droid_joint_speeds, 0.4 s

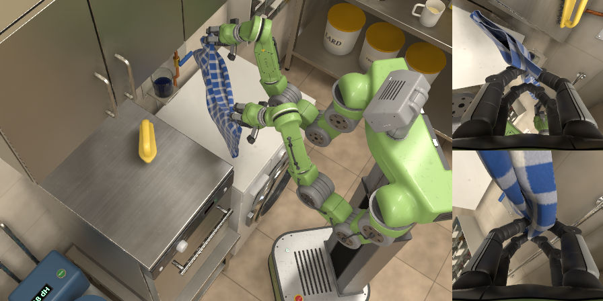R joints 43 19 73 69 121 145 80, 475 -580 1405, 54 -53 -65, 82 14 56, 1, tips 18 1 146, 18 18 145, -18 10 148, -18 -5 148. L joints -51 21 74 60 127 139 -25, 442 -246 1391, 45 -56 -69, 76 -17 63, 0, tips 19 8 148, 18 -8 149, -18 -5 148, -18 5 148. Torso joints 826. Camera 664 680 2802, -10 -49 -87, -99 16 3

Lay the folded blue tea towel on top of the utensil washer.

[-0.22, -0.09, 0.06, 0.35, -0.14, 0.15, 0.48, 1.00, 0.000, 0.000, 0.000, 0.000, 0.000, 0.000, 0.000, 0.000, 0.000, 0.000, 0.000, 0.000, 0.37, 0.57, 0.07, -0.75, -0.08, 0.13, -0.87, 1.00, 0.000, 0.000, 0.000, 0.000, 0.000, 0.000, 0.000, 0.000, 0.000, 0.000, 0.000, 0.000, 0.000]
